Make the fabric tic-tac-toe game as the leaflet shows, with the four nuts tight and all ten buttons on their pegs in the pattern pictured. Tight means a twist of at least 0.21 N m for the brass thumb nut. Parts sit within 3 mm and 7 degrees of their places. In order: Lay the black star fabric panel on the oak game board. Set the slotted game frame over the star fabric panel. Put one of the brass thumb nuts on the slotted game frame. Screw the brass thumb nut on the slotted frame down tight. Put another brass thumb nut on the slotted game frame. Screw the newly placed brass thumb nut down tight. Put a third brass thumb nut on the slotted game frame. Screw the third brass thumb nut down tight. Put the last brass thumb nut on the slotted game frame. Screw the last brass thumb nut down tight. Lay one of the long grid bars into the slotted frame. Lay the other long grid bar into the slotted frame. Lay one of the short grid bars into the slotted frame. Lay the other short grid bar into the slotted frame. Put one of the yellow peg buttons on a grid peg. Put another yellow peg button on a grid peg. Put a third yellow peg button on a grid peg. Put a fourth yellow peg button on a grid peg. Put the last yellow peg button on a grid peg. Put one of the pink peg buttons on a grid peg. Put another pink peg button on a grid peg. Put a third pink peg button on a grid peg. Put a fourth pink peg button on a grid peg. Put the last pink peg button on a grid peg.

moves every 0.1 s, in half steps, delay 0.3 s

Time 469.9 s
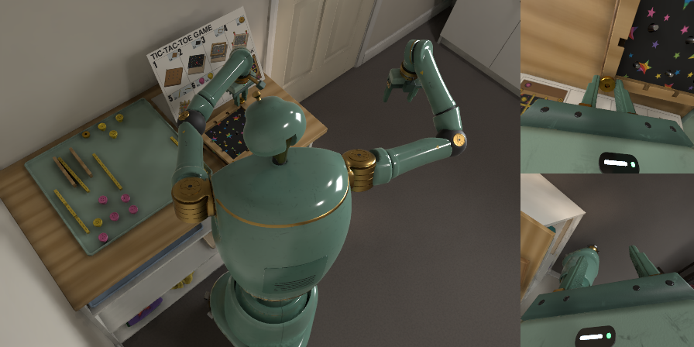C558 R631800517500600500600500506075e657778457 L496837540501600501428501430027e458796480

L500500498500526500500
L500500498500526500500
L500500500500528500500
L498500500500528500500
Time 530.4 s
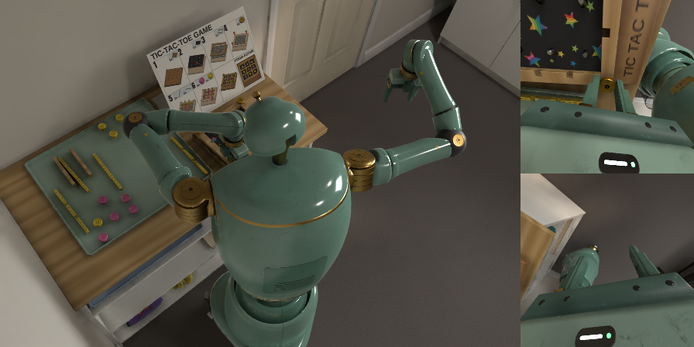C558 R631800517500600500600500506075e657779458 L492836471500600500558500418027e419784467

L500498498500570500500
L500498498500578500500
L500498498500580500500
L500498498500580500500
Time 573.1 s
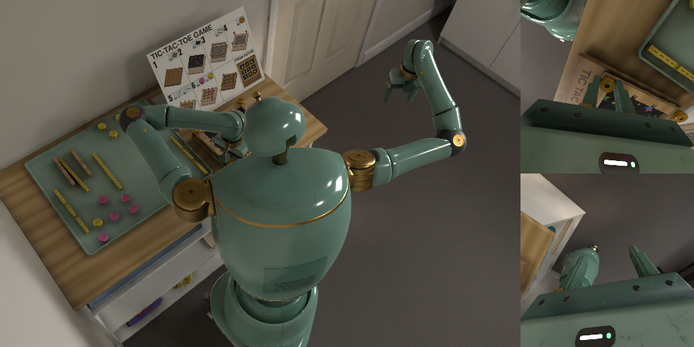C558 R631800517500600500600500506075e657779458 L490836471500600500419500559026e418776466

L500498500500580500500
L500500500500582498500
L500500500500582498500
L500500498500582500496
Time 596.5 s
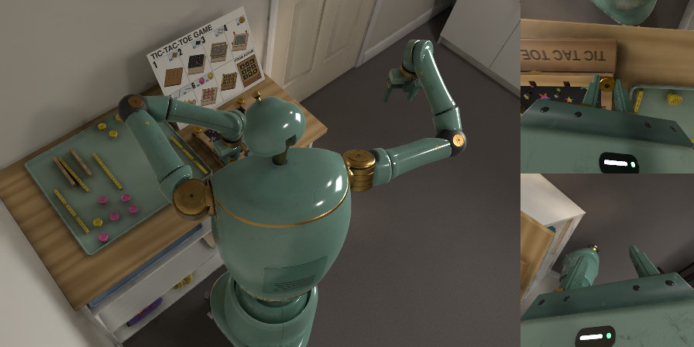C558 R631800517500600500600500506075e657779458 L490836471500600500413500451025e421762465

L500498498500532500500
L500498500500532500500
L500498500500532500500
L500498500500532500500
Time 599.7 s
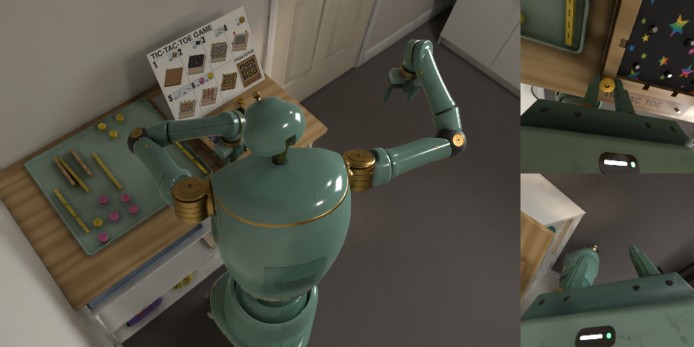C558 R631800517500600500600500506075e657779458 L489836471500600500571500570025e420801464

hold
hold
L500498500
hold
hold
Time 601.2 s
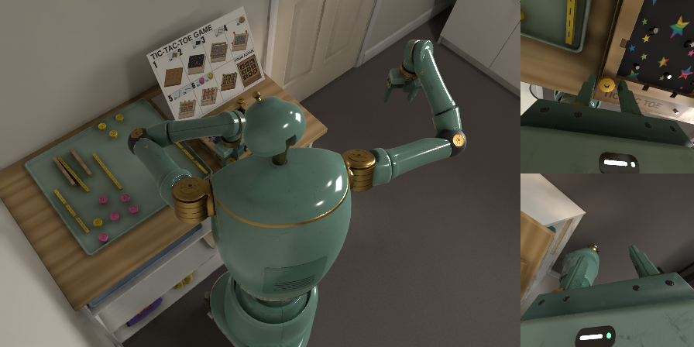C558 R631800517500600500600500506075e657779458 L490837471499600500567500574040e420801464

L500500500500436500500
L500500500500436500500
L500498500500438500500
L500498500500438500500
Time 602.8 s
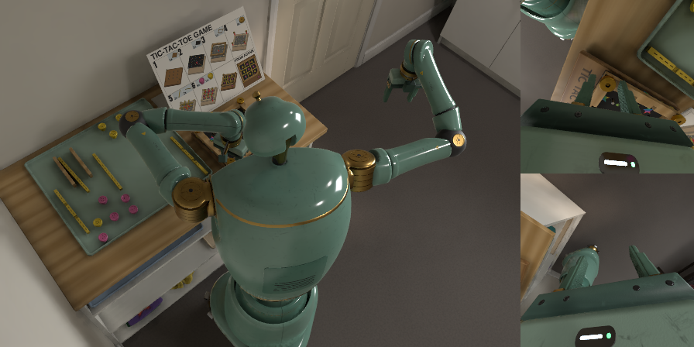C558 R631800517500600500600500506075e657779458 L490837471500600499410501544040e417781465

L500498500500438500500
L502498500500436500500
L500500498500436500500
L500500498500438500500
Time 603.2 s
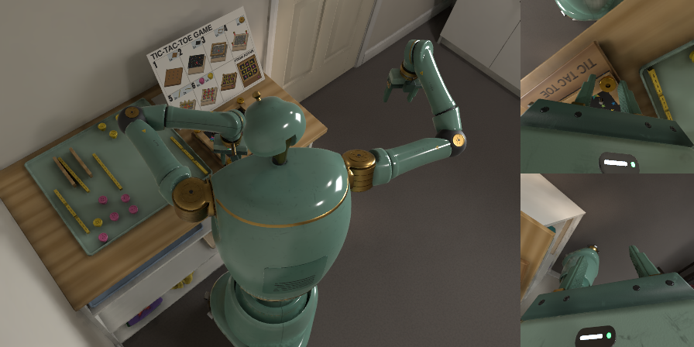C558 R631800517500600500600500506075e657779458 L490836471501600500400501499040e418776465

L500498500500438500500
L500498500500438500500
L500498500500446500500
L500500498500470500500
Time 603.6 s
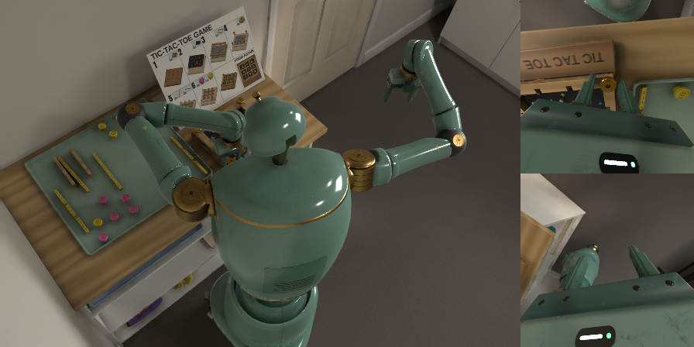C558 R631800517500600500600500506075e657779458 L490837471501600500411501454040e418771465

L500500498
hold
hold
hold
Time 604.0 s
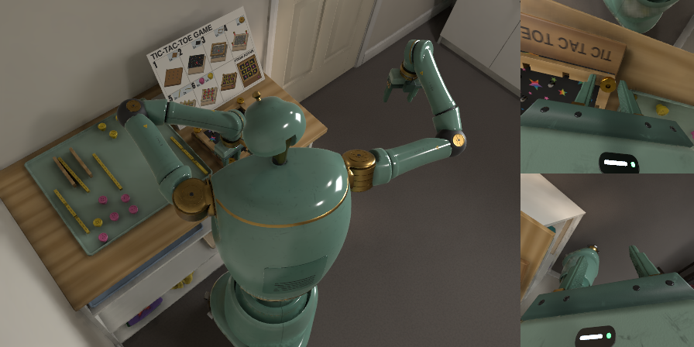C558 R631800517500600500600500506075e657779458 L490837471501600500429501429040e419767465

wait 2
L498498500500500500496
hold
L500498500500500500496
L500500500500500500496
L500500498500500500496
L500500498500500500496
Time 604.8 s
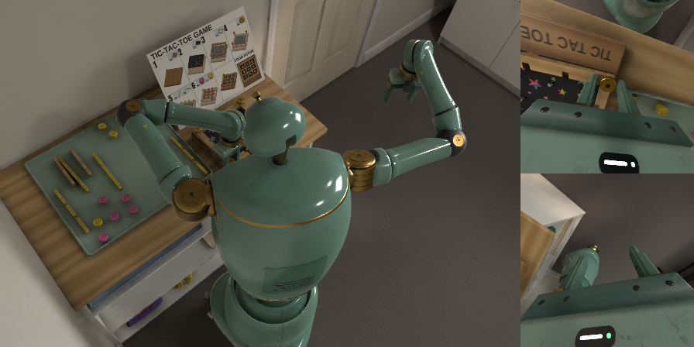C558 R631800517500600500600500506075e657779458 L490836471501600500429501430036e419767465

L500498498500500500496
L500498500500500500496
hold
L500500500500500500496
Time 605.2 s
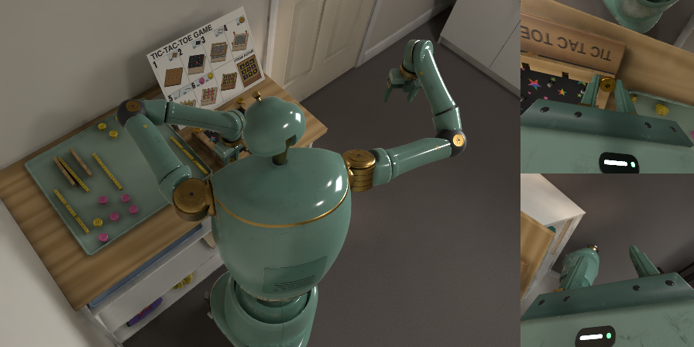C558 R631800517500600500600500506075e657779458 L490836471501600500429501430028e419767465

hold
hold
hold
hold
hold
hold
L500498500
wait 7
L500498498
hold
hold
hold
hold
L500498498500512500500
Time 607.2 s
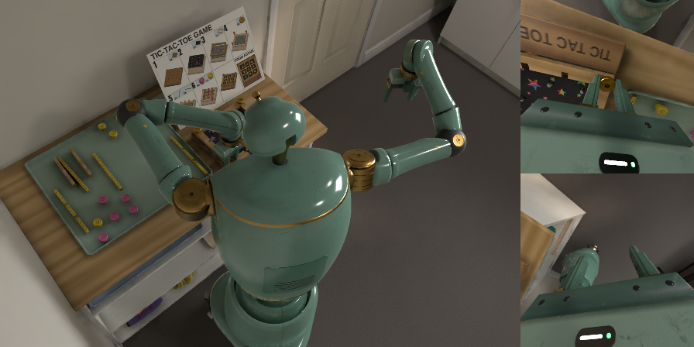C558 R631800517500600500600500506075e657779458 L490836471501600500429500430025e419767465

L500498500500544500500
L500498500500570500500
L500498500502580500500
L500498500502580500500
L500498500500582500500
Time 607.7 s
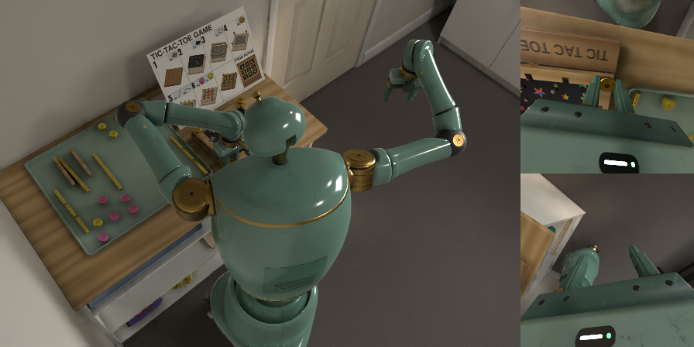C558 R631800517500600500600500506075e657779458 L490836471501600499416500446025e418768465

L500498500500582500500
L500498500500582498500
L500500498500584498500
L500500498500576500496
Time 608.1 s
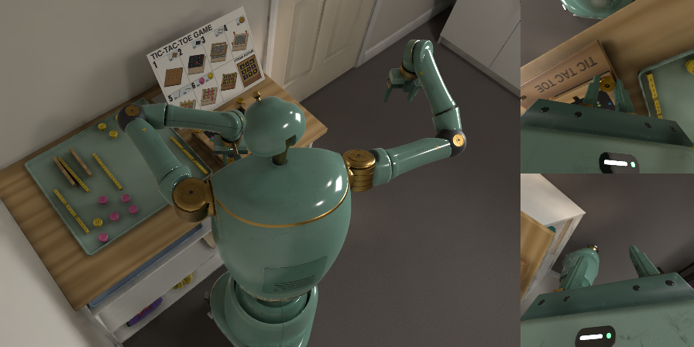C558 R631800517500600500600500506075e657779458 L489836471500600499400500502026e418774465

L500500500500554500500
L500500500500536500500
L498500498500528500500
L498500498500526500500
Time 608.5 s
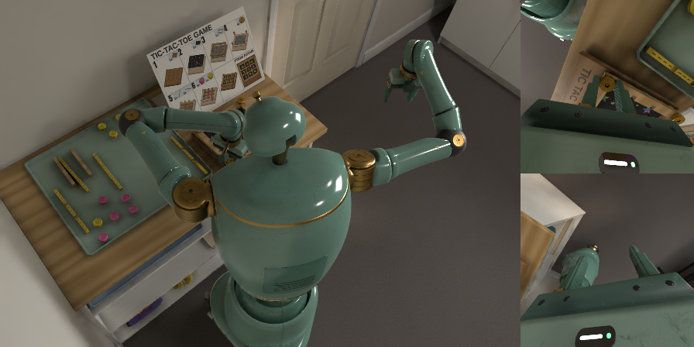C558 R631800517500600500600500506075e657779458 L489836471500600499416500554027e417779465

L500500500500526500496
L500500500500526500500
L500500500500528500500
L500500500500528500500
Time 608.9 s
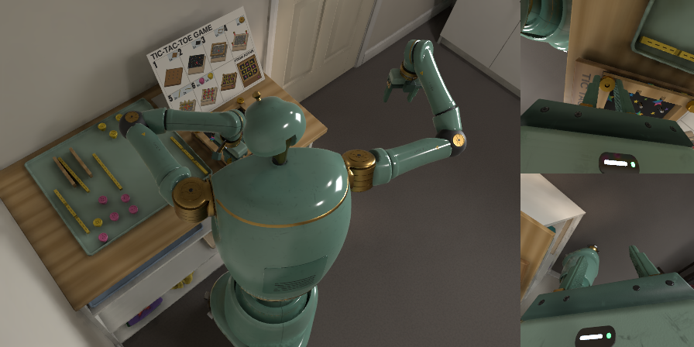C558 R632800517500600500600500506075e657779458 L489836471500600499429500571026e417781465

L500500500500536500500
L500500498500558500500
L498500498502576500506
L500498500500582500500
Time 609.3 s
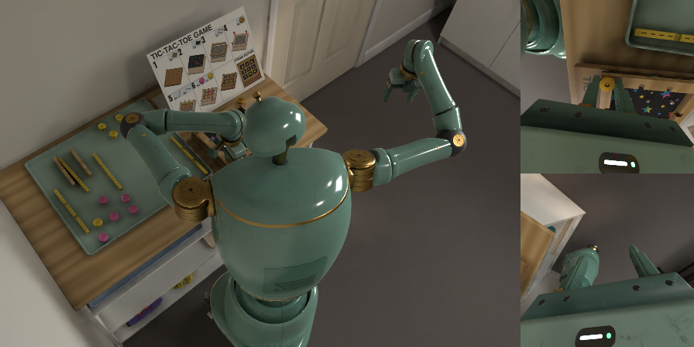C558 R632800517500600500600500506075e657779458 L490836471500600499444501583027e418783465

L500500500500582500500
L502500500500580500500
L500500500500580500506
L500500500500580500506
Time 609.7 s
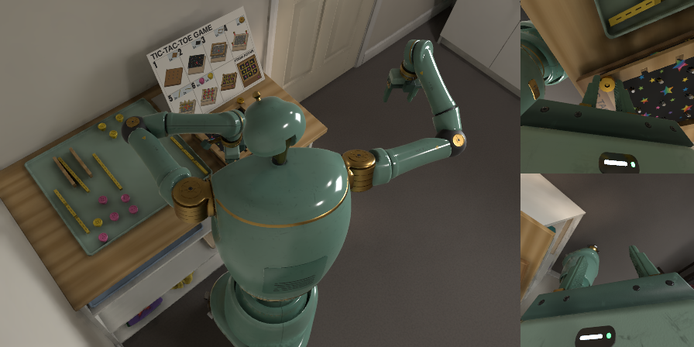C558 R631800517500600500600500506075e657779458 L489836471499600500495500600026e418788465

L500500500500576500506
L500500498500570500500
L500500500500544500500
L500500500500516500506
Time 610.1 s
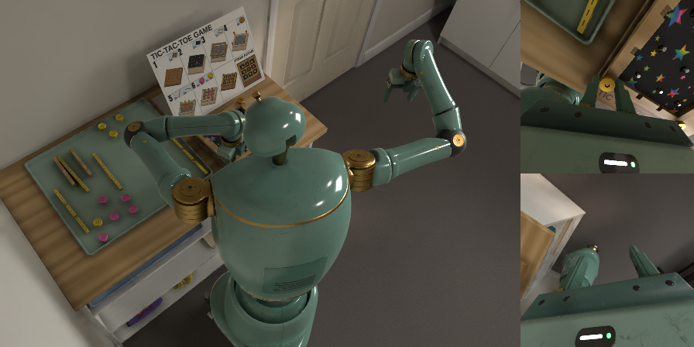C558 R631800517500600500600500506075e657779458 L489836471499600500550500586027e419793465

hold
hold
hold
hold
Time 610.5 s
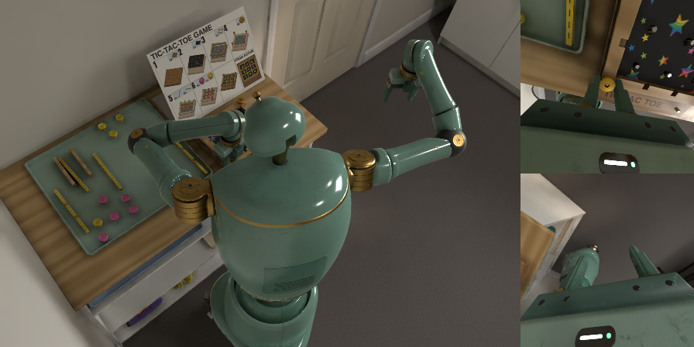C558 R631800517500600500600500506075e657779458 L489836471500600500571500570025e420801464

L500500500500500500514
hold
hold
L500498498
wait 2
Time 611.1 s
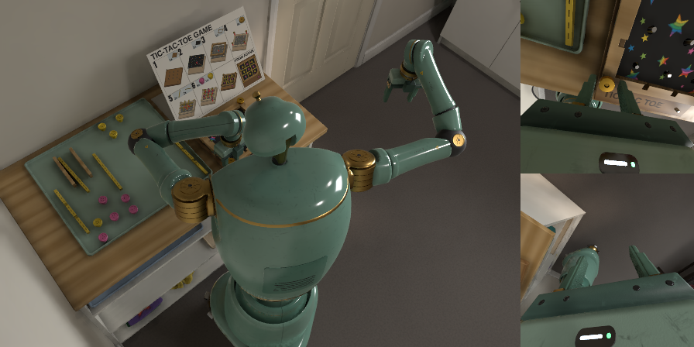C558 R631800517500600500600500506075e657779458 L489836471500600500571500570039e420801464

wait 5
L500500498500486500500
L500500498500462500500
L500498500500444500500
L500498500500436500500
L500500498500436500500
L500500498500438500500
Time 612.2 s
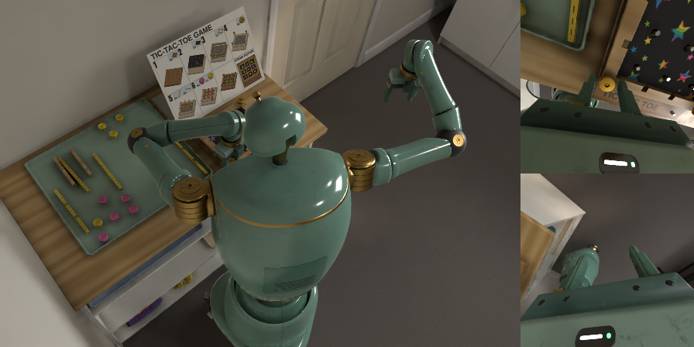C558 R631800517500600500600500506075e657779458 L489836471499600500562500579039e420800465

L500498498500438500500
L500498500500436500500
L500498500500436498500
L500500500500438498500
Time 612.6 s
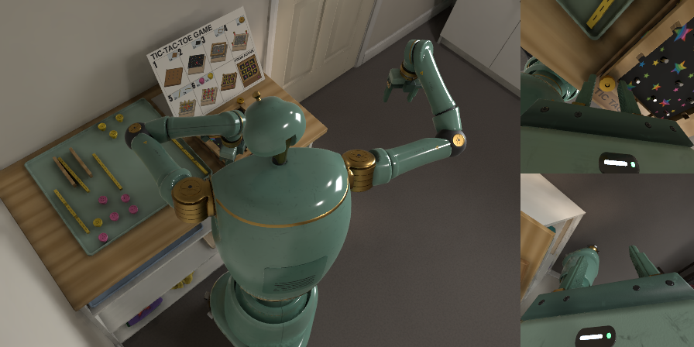C558 R631800517500600500600500506075e657779458 L490836471499600500520501598039e419794465

L500498500500438500500
L500498498500438500500
L502498498500438500500
L500500498500436500500
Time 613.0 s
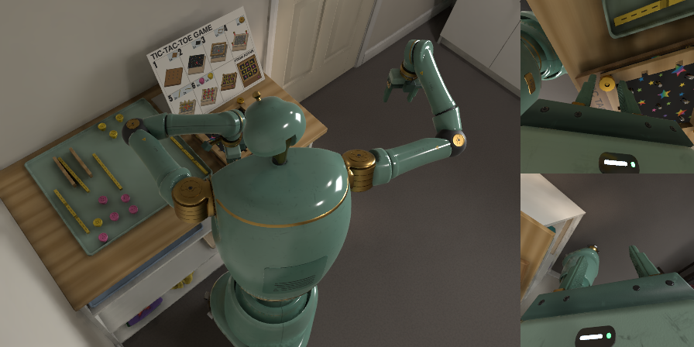C558 R631800517500600500600500506075e657779458 L490836471500600500474500597039e418789465

L500500500500436500500
L500498500500438500500
L500498500500438500500
L500498498500436500500
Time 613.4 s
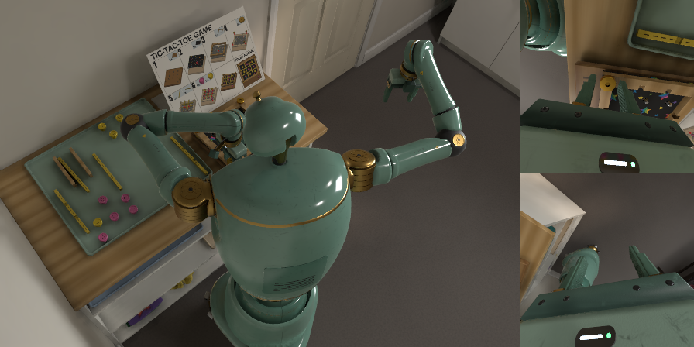C558 R631800517500600500600500506075e657779458 L490836471500600499433501574039e418784466

L500500498500436500500
L500500498500438500500
L500498498500438500500
L500498500500438500500
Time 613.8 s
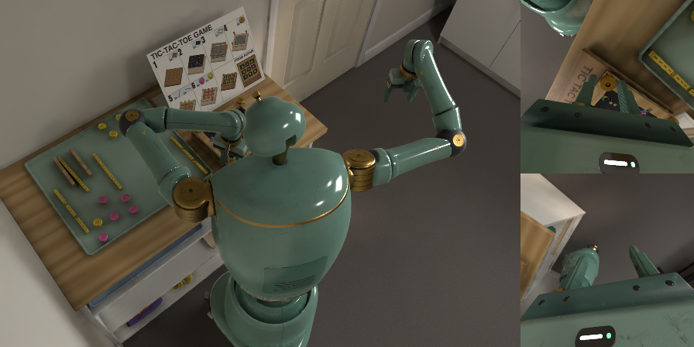C558 R631800517500600500600500506075e657779458 L490836471500600500407501536039e417779465

L500498500500438500500
L498500500500438500500
L498500498500436500500
L500498498500436500500
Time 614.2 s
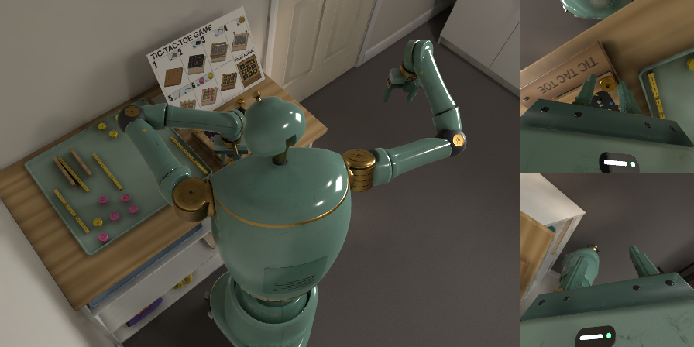C558 R631800517500600500600500506075e657779458 L490836471501600500400501491039e418774465

L502498500500438500500
L500498500500452500500
L500500498500476500500
L500500498
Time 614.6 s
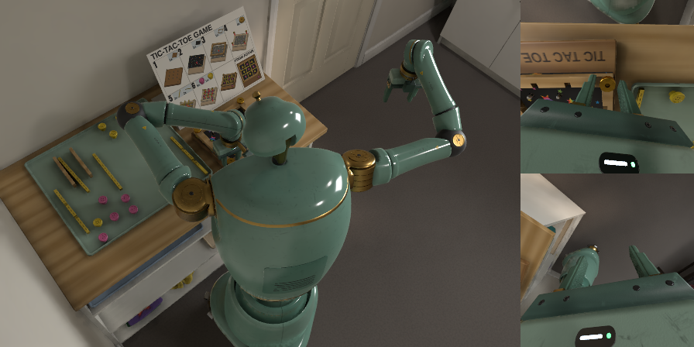C558 R631800517500600500600500506075e657779458 L490836471501600500415501447039e418769465

hold
hold
hold
hold
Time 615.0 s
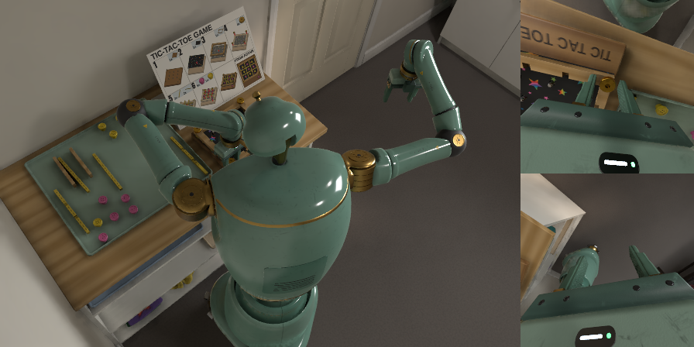C558 R631800517500600500600500506075e657779458 L490836471501600500429501430039e419767465

hold
L498498498500500500496
hold
L500498500500500500496
hold
L500500500500500500496
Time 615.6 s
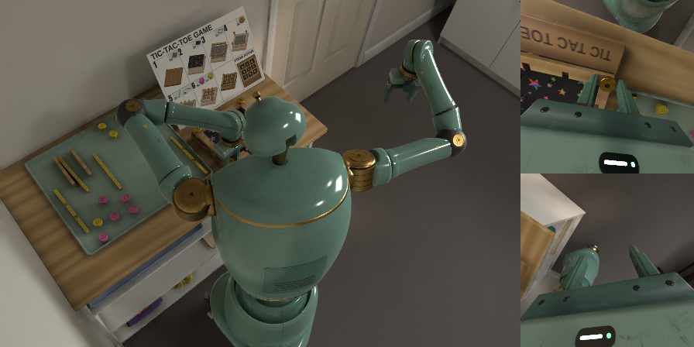C558 R631800517500600500600500506075e657779458 L490836471501600500429501430035e419767465

L500500498
L500500498500500500496
hold
L500498500500500500496
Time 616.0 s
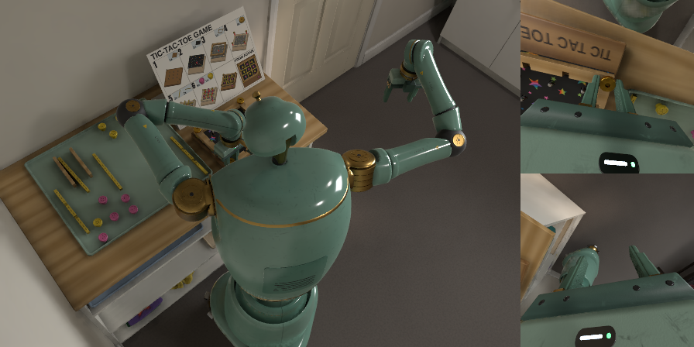C558 R631800517500600500600500506075e657779458 L490836471501600500429500430027e419767465

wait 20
L500498498502510500500
L500498498502528500500
L500498498500544500500
L500500500500542500506
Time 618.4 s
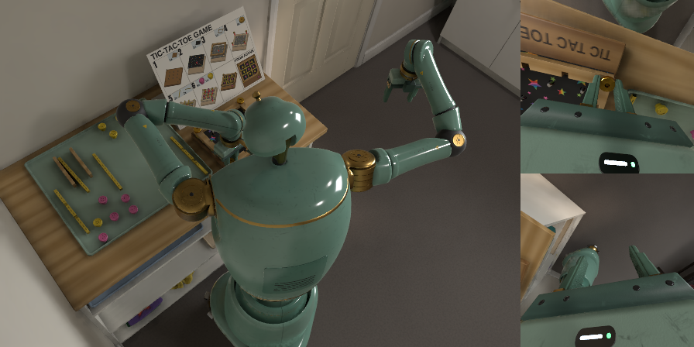C558 R631800517500600500600500506075e657779458 L490836471501600500429500430025e419767465

L500500500500530500500
L500500500500522500506
L500500498500518500500
L500500498500516500500
